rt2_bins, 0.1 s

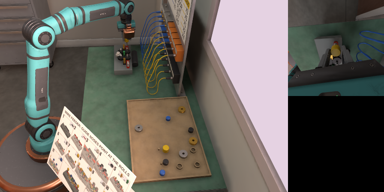R 734 228 105, 0 0 -100, 98 -21 0, 37. Base. Camera 192 -1101 1018, 32 63 -71, 90 -44 2

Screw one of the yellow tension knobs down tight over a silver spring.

0 128 128 128 128 128 168 170 128 128 128
